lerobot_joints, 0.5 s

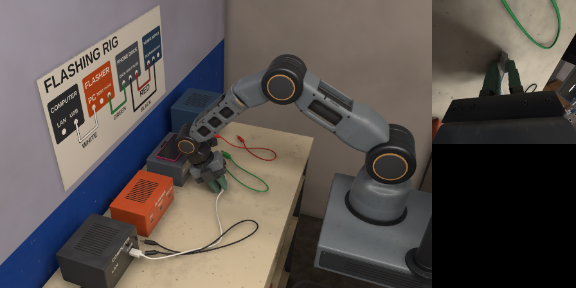R joints -2 54 84 -8 69 78, 501 -9 24, -44 -14 -88, -84 -28 47, 17. Torso joints 497. Base. Camera 161 939 871, 29 -77 -57, -94 -35 0
{"j1.pos": -1.9, "j2.pos": 53.9, "j3.pos": 84.4, "j4.pos": -8.0, "j5.pos": 68.9, "j6.pos": 78.2, "grip.pos": 18, "t1.pos": 497.1, "forward.pos": 0.0, "left.pos": 0.0, "turn_left.pos": 0.0}

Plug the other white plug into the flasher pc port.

{"j1.pos": -0.6, "j2.pos": 54.0, "j3.pos": 83.2, "j4.pos": -4.0, "j5.pos": 70.6, "j6.pos": 83.9, "grip.pos": 18, "t1.pos": 497.1, "forward.pos": 0.0, "left.pos": 0.0, "turn_left.pos": 0.0}
